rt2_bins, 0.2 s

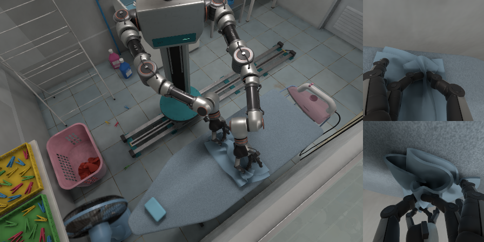R 744 164 928, 60 20 -78, -55 80 -22, 0, tips 0 -16 144, 23 79 144, 0 1 139, -23 78 145. L 907 240 930, 68 9 -73, 34 -92 21, 1, tips 0 12 143, 23 -78 145, 0 -6 141, -23 -85 141. Base. Camera 1125 -37 1913, -48 1 -88, 13 99 -7

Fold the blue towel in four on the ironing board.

0 126 128 135 128 128 128 255 128 128 128 128 128 128 128 128 128 128 128 128 126 129 136 128 128 128 255 128 128 128 128 128 128 128 128 128 128 128 128 128 128 128
